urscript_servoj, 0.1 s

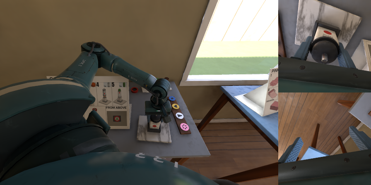R joints -25 138 34 112 -50 75 -139, 395 -247 313, 0 0 -100, 0 100 0, 110. L joints 93 52 -109 126 -99 75 -62, 352 187 96, 1 -1 -100, -68 73 -1, 57. Torso joints 383. Base. Head 43 42. Camera 91 57 537, 54 51 -67, 68 -73 0
servoj([-0.4367, 2.4026, 0.6016, 1.9541, -0.8749, 1.3141, -2.4189]) # right
rq_move(0) # right
servoj([1.6255, 0.9114, -1.9054, 2.2039, -1.7247, 1.3074, -1.0879]) # left
rq_move(124) # left
set_torso([0.383])
set_base([0.000, 0.000, 0.0000])
set_head([0.7490, 0.7345])

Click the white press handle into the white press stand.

rq_move(88) # left
set_base([0.000, 0.000, -0.0001])
set_head([0.7476, 0.7343])
